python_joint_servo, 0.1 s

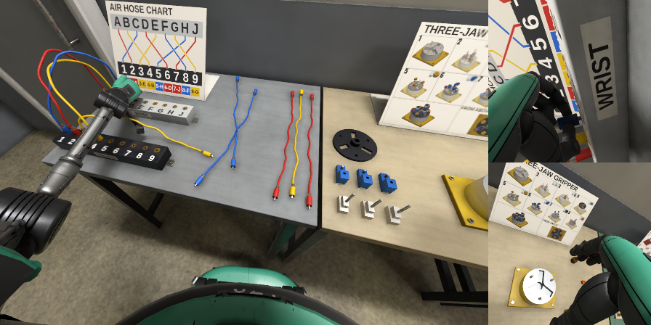R joints 71 124 -26 114 -78 88 -148, 295 -503 422, 1 0 -100, 86 -51 1, 96, tips 15 -12 123, 21 106 124, 4 106 125, -13 107 122, -28 104 102. L joints 39 37 -19 64 -5 -28 -23, 697 512 54, 43 79 -43, -89 46 -5, 2, tips 15 -35 106, 18 -58 109, 6 -45 62, -10 -43 56, -22 -42 51. Torso joints 252. Base. Head 5 48. Camera 125 4 474, 57 6 -82, 8 -100 -1
right.servo_j([1.232, 2.161, -0.457, 1.985, -1.360, 1.541, -2.577])
right.gripper.move(0.096)
right.move_thumb(0.015, -0.012, 0.123)
right.move_index(0.021, 0.106, 0.124)
right.move_middle(0.004, 0.106, 0.125)
right.move_ring(-0.013, 0.107, 0.122)
right.move_little(-0.028, 0.104, 0.102)
left.servo_j([0.681, 0.640, -0.334, 1.125, -0.083, -0.492, -0.401])
left.gripper.move(0.002)
left.move_thumb(0.015, -0.035, 0.106)
left.move_index(0.018, -0.058, 0.109)
left.move_middle(0.006, -0.045, 0.062)
left.move_ring(-0.010, -0.043, 0.056)
left.move_little(-0.022, -0.042, 0.051)
torso.move(0.252)
base.move(0.000, 0.000, 0.000)
head.move(0.083, 0.842)

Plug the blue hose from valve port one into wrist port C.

right.servo_j([1.219, 2.155, -0.442, 1.985, -1.361, 1.546, -2.570])
left.servo_j([0.680, 0.635, -0.336, 1.093, -0.087, -0.474, -0.398])
left.gripper.move(0.000)
left.move_thumb(0.021, -0.056, 0.092)
left.move_index(0.024, -0.035, 0.092)
left.move_little(-0.021, -0.042, 0.051)
head.move(0.083, 0.840)
